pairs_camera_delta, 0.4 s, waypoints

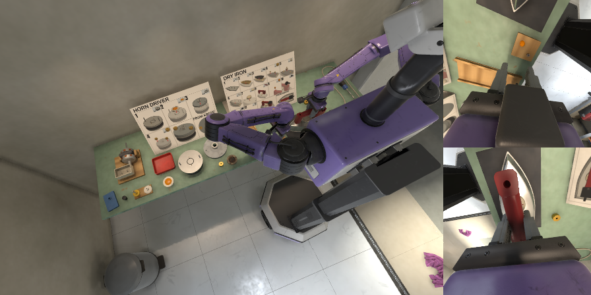R 476 -189 1146, 9 43 90, -35 -83 43, 29. L 296 -67 1138, 9 43 90, 50 76 -41, 40. Base. Camera 1108, -9 -42 -90

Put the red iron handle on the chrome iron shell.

R: position x=+2 y=+4 z=+9 grip=-10 | L: position x=+0 y=+0 z=+0 | base forward=+0 left=+0 turn_left=+0.0
